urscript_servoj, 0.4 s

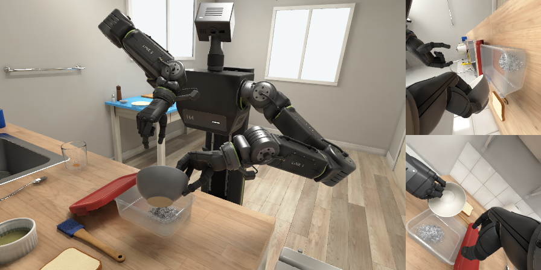R joints 134 11 -116 118 79 -66 109, 450 30 186, 8 0 -100, 100 1 8, 27, tips 12 12 104, 12 67 105, 6 37 62, -8 34 55, -18 32 50. L joints 26 56 -21 121 84 -46 -79, 523 174 131, 80 -19 -57, 15 98 -12, 0, tips 12 -29 104, 17 -42 105, 3 -40 102, -10 -40 102, -23 -47 91. Torso joints 730. Camera 908 433 421, -83 -46 -33, -50 87 4
servoj([2.3398, 0.1970, -2.0258, 2.0645, 1.3831, -1.1559, 1.8941]) # right
rq_move(169) # right
set_thumb([0.012, 0.012, 0.104]) # right
set_index([0.012, 0.067, 0.105]) # right
set_middle([0.006, 0.037, 0.062]) # right
set_ring([-0.008, 0.034, 0.055]) # right
set_little([-0.018, 0.032, 0.050]) # right
servoj([0.4595, 0.9733, -0.3717, 2.1056, 1.4664, -0.8076, -1.3752]) # left
rq_move(255) # left
set_thumb([0.012, -0.029, 0.104]) # left
set_index([0.017, -0.042, 0.105]) # left
set_middle([0.003, -0.040, 0.102]) # left
set_ring([-0.010, -0.040, 0.102]) # left
set_little([-0.023, -0.047, 0.091]) # left
set_torso([0.730])

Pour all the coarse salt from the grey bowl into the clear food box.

servoj([2.3504, 0.2153, -2.0147, 2.0588, 1.4059, -1.1595, 1.8646]) # right
servoj([0.1429, 1.1421, -0.0650, 2.1498, 1.8232, -0.7475, -1.2925]) # left
set_thumb([0.012, -0.064, 0.085]) # left
set_index([0.016, -0.025, 0.097]) # left
set_middle([0.004, -0.037, 0.100]) # left
set_ring([-0.009, -0.035, 0.099]) # left
set_little([-0.023, -0.044, 0.090]) # left
